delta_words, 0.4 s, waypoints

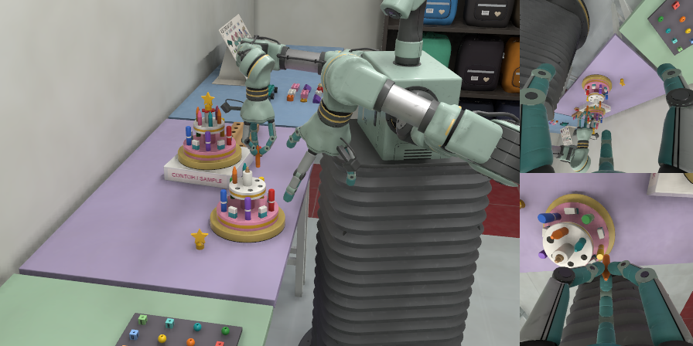R -3 637 1506, 1 100 1, 70 -1 71, 7, tips 0 -11 146, 9 6 146, -11 6 146. L 102 490 1045, -20 91 38, -55 21 -81, 142, tips 0 82 147, 71 -41 147, -71 -41 147. Base. Camera 831, 0 43 90, 100 -1 0

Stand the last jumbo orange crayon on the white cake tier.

R right 8 down 5 near 85 cw 1 close 7t500512494i485490490m515492491 L right 0 tipaway 0 B500500500
